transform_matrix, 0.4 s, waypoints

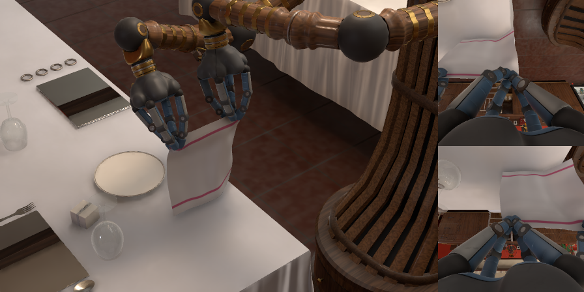R 839 -121 987, -1 57 -82, -71 57 41, 0, tips 0 -7 182, 10 2 184, -2 13 182, -10 4 180. L 657 -121 997, 1 36 -93, -72 -64 -25, 0, tips 0 5 181, 13 0 181, -2 -10 180, -15 -4 181. Camera 1600 1093 2076, -47 -64 -61, -80 60 -1
right matrix: -0.704 -0.710 -0.009 0.839 -0.586 0.573 0.573 -0.121 -0.402 0.409 -0.819 0.987; gripper: 0.000; thumb: 0.000 -0.007 0.182; index: 0.010 0.002 0.184; middle: -0.002 0.013 0.182; ring: -0.010 0.004 0.180
left matrix: 0.689 -0.724 0.010 0.657 -0.679 -0.642 0.356 -0.121 -0.251 -0.253 -0.934 0.997; gripper: 0.000; thumb: 0.000 0.005 0.181; index: 0.013 0.000 0.181; middle: -0.002 -0.010 0.180; ring: -0.015 -0.004 0.181

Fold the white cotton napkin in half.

right matrix: -0.701 -0.713 -0.002 0.838 -0.585 0.573 0.575 -0.123 -0.409 0.404 -0.818 0.986; thumb: 0.000 0.023 0.164; index: -0.034 0.001 0.155; middle: 0.000 -0.025 0.154; ring: 0.024 0.000 0.155
left matrix: 0.688 -0.726 0.013 0.657 -0.681 -0.639 0.356 -0.121 -0.251 -0.254 -0.934 0.997; thumb: 0.000 -0.023 0.164; index: -0.024 0.000 0.154; middle: 0.000 0.025 0.153; ring: 0.022 0.000 0.155
